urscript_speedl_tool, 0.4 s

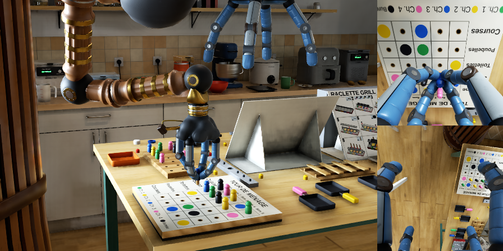R 148 74 966, 0 100 0, 32 0 95, 195, tips 0 -110 179, 109 0 179, 0 109 179, -109 0 179. L 28 444 1283, 0 100 0, -91 0 42, 12, tips 0 16 177, 15 0 177, 0 -16 177, -16 0 177. Camera 551, 0 23 97, 100 0 0

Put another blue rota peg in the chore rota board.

speedl(in_tool([0.000, 0.000, 0.000, 0.00, 0.00, 0.00]), a=5) # right
rq_move(0) # right
set_thumb([0.000, 0.000, 0.000]) # right
set_index([0.000, 0.000, 0.000]) # right
set_middle([0.000, 0.000, 0.000]) # right
set_ring([0.000, 0.000, 0.000]) # right
speedl(in_tool([0.002, -0.001, 0.068, 0.00, 0.00, 0.00]), a=5) # left
rq_move(255) # left
set_thumb([0.000, 0.000, 0.000]) # left
set_index([0.000, 0.000, 0.000]) # left
set_middle([0.000, 0.000, 0.000]) # left
set_ring([0.000, 0.000, 0.000]) # left
